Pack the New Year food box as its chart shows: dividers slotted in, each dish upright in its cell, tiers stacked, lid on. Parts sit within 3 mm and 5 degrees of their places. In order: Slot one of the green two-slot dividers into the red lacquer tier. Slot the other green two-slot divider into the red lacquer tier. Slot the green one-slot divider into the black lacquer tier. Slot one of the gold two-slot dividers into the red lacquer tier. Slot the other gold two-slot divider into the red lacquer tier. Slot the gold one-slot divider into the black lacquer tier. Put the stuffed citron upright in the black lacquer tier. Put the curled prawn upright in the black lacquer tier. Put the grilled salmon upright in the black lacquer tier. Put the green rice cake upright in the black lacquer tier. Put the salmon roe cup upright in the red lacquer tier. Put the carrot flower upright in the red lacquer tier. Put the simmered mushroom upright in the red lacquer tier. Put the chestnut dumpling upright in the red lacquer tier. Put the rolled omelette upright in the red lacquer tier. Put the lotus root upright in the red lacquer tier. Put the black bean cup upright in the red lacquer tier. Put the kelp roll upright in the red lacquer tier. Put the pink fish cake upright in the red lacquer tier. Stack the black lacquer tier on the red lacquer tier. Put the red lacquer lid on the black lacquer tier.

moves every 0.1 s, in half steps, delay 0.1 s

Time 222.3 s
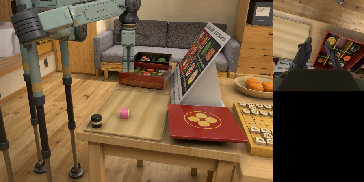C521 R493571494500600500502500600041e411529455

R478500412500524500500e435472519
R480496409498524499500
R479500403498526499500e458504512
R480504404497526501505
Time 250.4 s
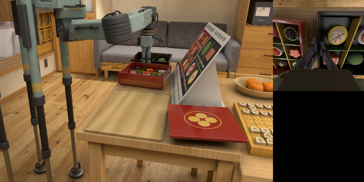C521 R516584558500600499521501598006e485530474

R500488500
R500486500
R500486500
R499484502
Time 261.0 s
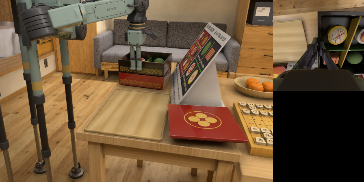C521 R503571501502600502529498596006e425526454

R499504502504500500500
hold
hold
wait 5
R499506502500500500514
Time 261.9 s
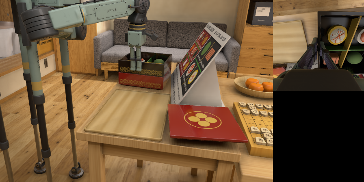C521 R503572501501600502529497596006e426526454

R499506502500500500511
hold
hold
hold
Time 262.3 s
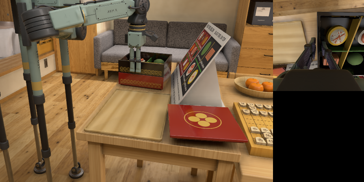C521 R503572501501600502529498596017e426527454

hold
hold
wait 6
R500492500
R500484500
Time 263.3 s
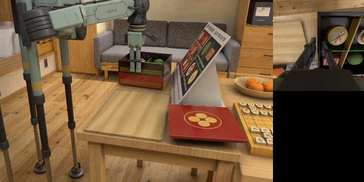C521 R503572501501600502529497596017e426526454

R500476500e501480503
R501470498
R501464498
R500462500e504478505
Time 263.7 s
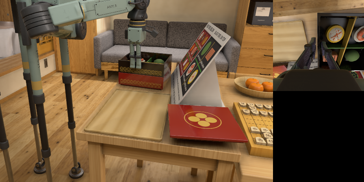C521 R503566501501600502530497596017e426523454

R500460500e497458510
R500462500e491446515
R500466500
R500472500
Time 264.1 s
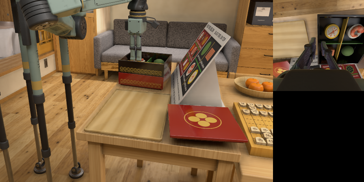C521 R503558501501600502529498596017e425514457

R500484500e500488504
hold
R498500499
hold
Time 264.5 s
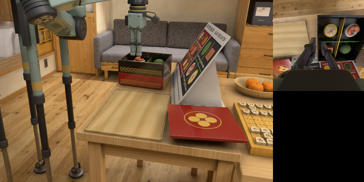C521 R503555501501600502529498596017e424513457

hold
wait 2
B500497500
B501494500
R501500498 B502490500
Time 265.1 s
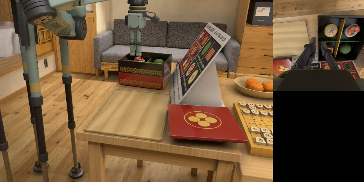C521 R502555500501600502529498596017e424513456

B503487500
B503483500
B503480500
B504478500
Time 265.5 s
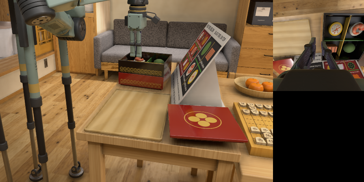C521 R502555494501600502529498596017e424513449

B505475500
B506471499
B506469499
B506467500
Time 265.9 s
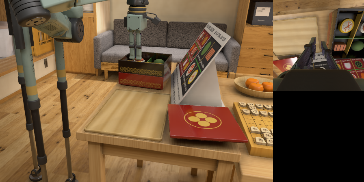C521 R502555480501600502530497595017e424513437

B506465500
B507463500
B507460500
B507460500
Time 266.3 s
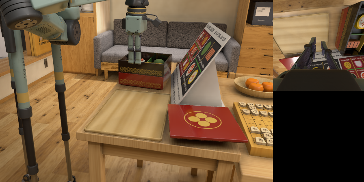C521 R502555466501600502530497595017e423513421

B508458499
B508457499
B508456500
B509456500
